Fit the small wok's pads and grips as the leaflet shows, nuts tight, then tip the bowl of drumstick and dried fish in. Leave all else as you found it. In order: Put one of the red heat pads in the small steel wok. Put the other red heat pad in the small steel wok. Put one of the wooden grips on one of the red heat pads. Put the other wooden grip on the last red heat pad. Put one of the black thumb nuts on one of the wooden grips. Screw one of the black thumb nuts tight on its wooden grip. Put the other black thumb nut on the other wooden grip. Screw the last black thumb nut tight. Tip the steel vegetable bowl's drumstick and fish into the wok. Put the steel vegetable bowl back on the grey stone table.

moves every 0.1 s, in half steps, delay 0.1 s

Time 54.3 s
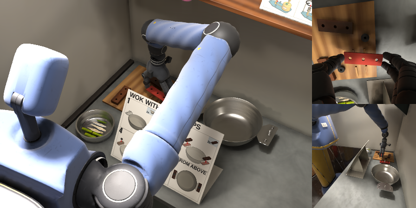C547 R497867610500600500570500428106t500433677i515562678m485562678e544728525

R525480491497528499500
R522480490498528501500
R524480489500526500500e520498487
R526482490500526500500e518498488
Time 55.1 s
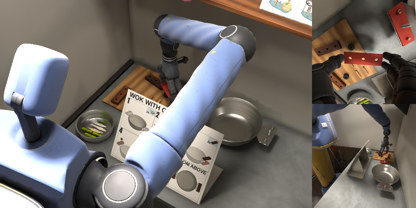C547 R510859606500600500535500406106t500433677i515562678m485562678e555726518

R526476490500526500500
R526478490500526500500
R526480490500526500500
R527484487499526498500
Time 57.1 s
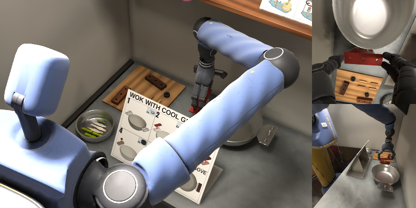C547 R545852588500600500457500410106t500433677i515562678m485562678e581727493

R533498477500516500500
R531498478500510500500
R530498479e513500482
R530496479
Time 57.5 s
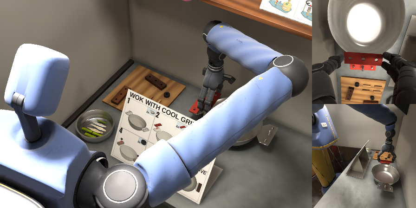C547 R554853583500600500447500415106t500433677i515562678m485562678e587728485

R531496478
R531496478
R530498476
R531498478
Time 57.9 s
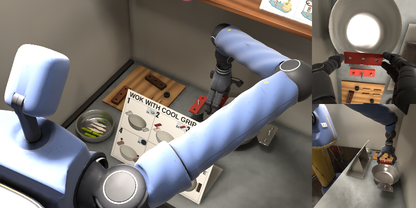C547 R561853579500600500447500415106t500433677i515562678m485562678e590728481

R532500480
R531498478499502498500
R531498478
R533498477e512500480
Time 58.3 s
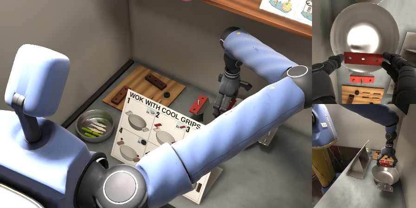C547 R568853574500600500447500415106t500433677i515562678m485562678e593728475

R533498477
R531498478
R531498478500500500500
R531498478
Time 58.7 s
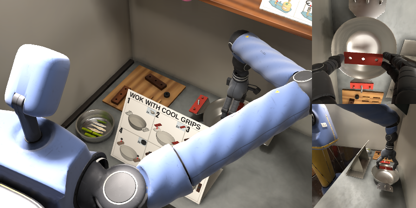C547 R576853569500600500447500415106t500433677i515562678m485562678e596728470

R531498478
R531498478
R531496478
R531496478
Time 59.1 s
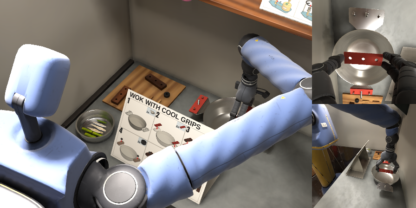C547 R583854564500600500447500415106t500433677i515562678m485562678e599729464

R530496479e508500482
R524498485e505500488
R515498490e503504494
R507498492
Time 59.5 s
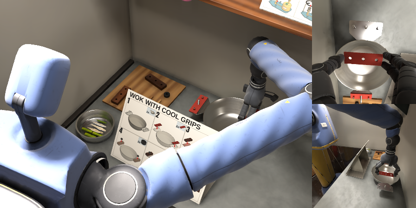C547 R591854560500600500447500415106t500433677i515562678m485562678e601728459

R501496497
hold
hold
hold
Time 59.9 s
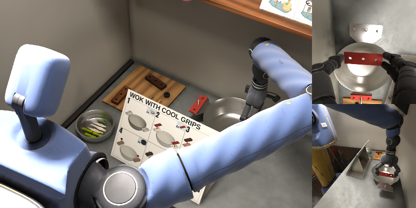C547 R592854560500600500447500415106t500433677i515562678m485562678e602728458

hold
hold
R496496497
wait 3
R503496496
R510496492
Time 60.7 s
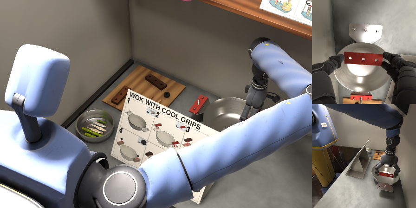C547 R591854559500600500447500415106t500433677i515562678m485562678e602728458

R517496486
R523498483
R523498483
R522498486
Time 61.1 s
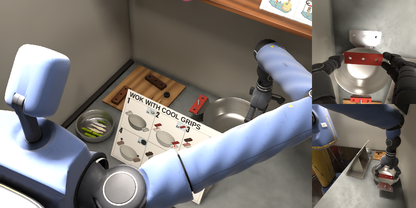C547 R596854556500600500447500415106t500433677i515562678m485562678e603728455

R524498485
R523498483
R517496486
R510496490
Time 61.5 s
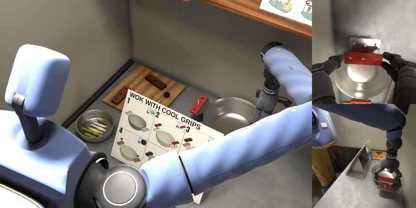C547 R602854553500600500447500415106t500433677i515562678m485562678e604729452

R503496494
hold
hold
R501496497500498500500
R504496495
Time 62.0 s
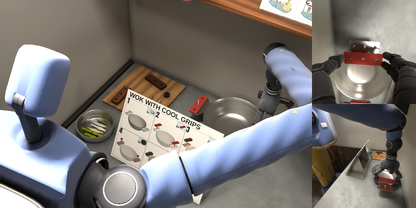C547 R603854552500600500447500415106t500433677i515562678m485562678e605729450

R507498492
R509500491e501500497
R509500491
R507498492
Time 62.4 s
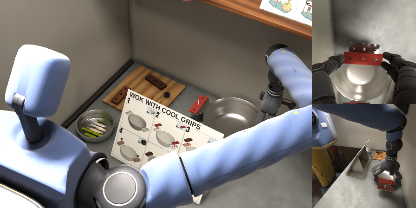C547 R605855551500600500448500415106t500433677i515562678m485562678e605729449

R509500491
R509500491
R507502492
R506502494
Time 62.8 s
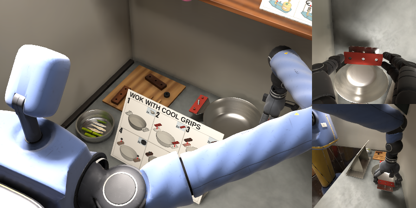C547 R607855549500600500448500415106t500433677i515562678m485562678e606729447

R503502496
R499502498
R497502499
hold
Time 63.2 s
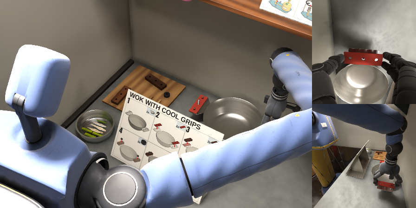C547 R608857548500600500448500415106t500433677i515562678m485562678e606730447

hold
hold
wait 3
R496500497
R496502497
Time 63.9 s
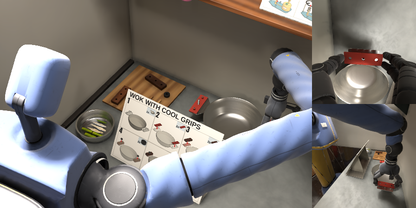C547 R608857548500600500448500415106t500433677i515562678m485562678e606730447

hold
R497500499
R497502499
hold
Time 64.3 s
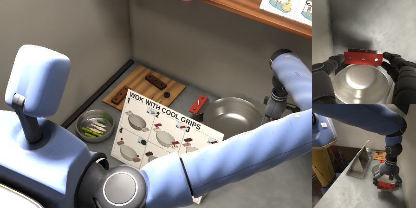C547 R608858548500600500448500415106t500433677i515562678m485562678e606731447

R497500499
R497504499
R497506499
R497504499
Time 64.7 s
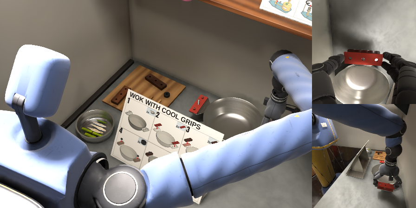C547 R608860548500600500448500415106t500433677i515562678m485562678e606731447

R497504499
R497504499
R497504499
R497504499
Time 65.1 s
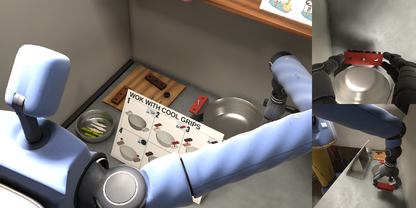C547 R608861548500600500448500415106t500433677i515562678m485562678e606732448

R497504499
R497504499
R497502499
R497502499
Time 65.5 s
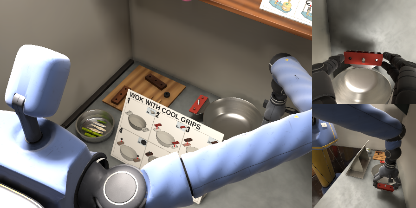C547 R608863548500600500448500415106t500433677i515562678m485562678e606733448

R497504499
R497504499
R497502499
R497500499
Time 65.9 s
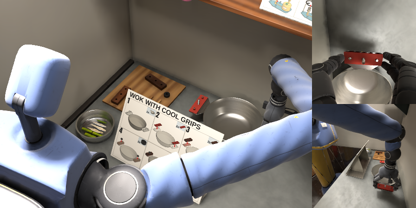C547 R608864548500600500448500415106t500433677i515562678m485562678e606734448

R497500499
R497500499
R497500499
hold
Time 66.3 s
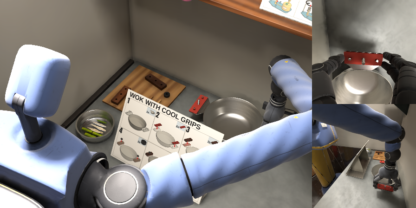C547 R608865548500600500448500415106t500433677i515562678m485562678e606734448

R497498499
R497500499
hold
R497496499
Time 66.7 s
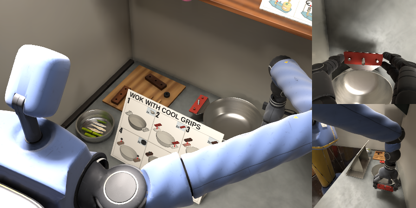C547 R608866548500600500448500415106t500433677i515562678m485562678e606735449

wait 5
Ri500495501m500496501
Rt500503500i500498500m500498500
Rt500499500i500501500m500501500
Rt500498500i500502500m500502500
Rt500497500i500503500m500503500
Rt500496500i500504500m500504500
Rt500495500i500508500m500507500
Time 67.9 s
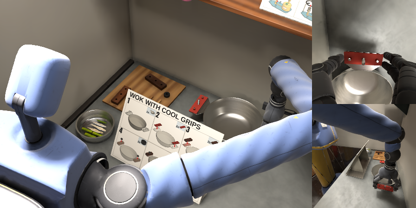C547 R608866548500600500448500415110t500431677i515564678m485564678e606735448

Rt500497500i500506500
hold
hold
hold
hold
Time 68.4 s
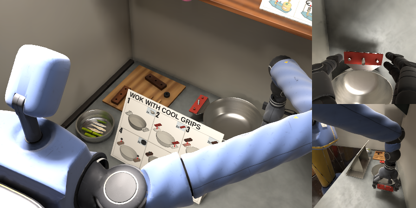C547 R608866548500600500448500415121t500427677i515571678m485571678e606735448

R496480500
R491464505
R479458512
R464462518
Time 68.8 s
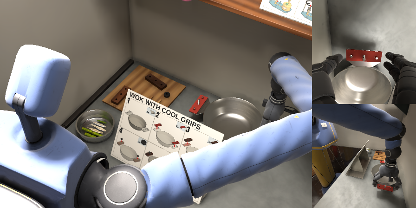C547 R607861549500600500448500415121t500427677i515571678m485571678e606733448

R452468524
R446476530
R439484531
R436488533e483498544
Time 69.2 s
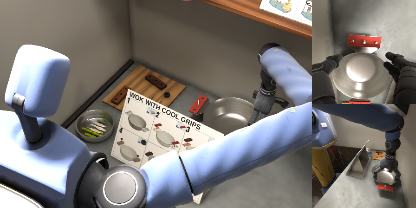C547 R595855556500600500447500415121t500427677i515571678m485571678e603730454

R434490534e481494545
R434490534e481500545
R434490534e479500546
R435492536
